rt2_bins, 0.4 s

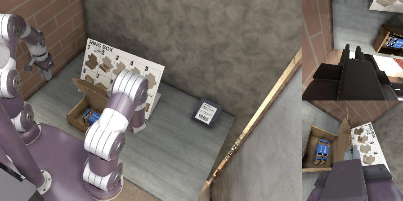R 384 15 1110, 44 83 -34, 61 0 79, 6. L 352 356 1064, -1 0 -100, 0 -100 0, 21. Base. Camera -202 -430 2056, 56 24 -79, 49 -87 9

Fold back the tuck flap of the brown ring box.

0 128 129 123 127 96 129 243 128 128 128 128 128 128 199 128 128 128
